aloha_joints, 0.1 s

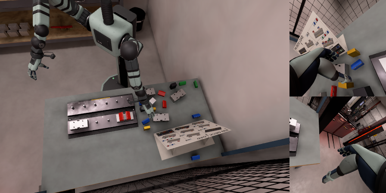R joints 152 19 32 109 38 -9 -9, 539 -159 1178, 0 0 -100, 100 0 0, 81, tips 13 -10 103, 18 89 104, 3 90 105, -11 90 102. L joints 145 16 -38 131 12 17 38, 318 506 1019, -2 0 -100, -28 -96 1, 70, tips 12 2 105, 18 -80 105, 3 -80 106, -11 -81 102. Torso joints 822. Base. Camera 689 636 2129, -38 -17 -91, -56 82 8
[2.531, 0.275, -0.656, 2.287, 0.213, 0.302, 0.657, 0.87, 0.012, 0.002, 0.105, 0.018, -0.080, 0.105, 0.003, -0.080, 0.106, -0.011, -0.081, 0.102, 2.657, 0.336, 0.565, 1.896, 0.657, -0.162, -0.154, 1.00, 0.013, -0.010, 0.103, 0.018, 0.089, 0.104, 0.003, 0.090, 0.105, -0.011, 0.090, 0.102, 0.822, 0.000, 0.000, 0.000]

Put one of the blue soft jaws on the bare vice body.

[2.520, 0.379, -0.764, 2.223, 0.209, 0.286, 0.682, 0.87, 0.013, 0.002, 0.105, 0.017, -0.080, 0.105, 0.003, -0.081, 0.106, -0.011, -0.082, 0.102, 2.657, 0.335, 0.565, 1.895, 0.657, -0.162, -0.154, 1.00, 0.013, -0.010, 0.103, 0.018, 0.089, 0.104, 0.003, 0.090, 0.105, -0.011, 0.090, 0.102, 0.822, 0.000, 0.000, 0.000]
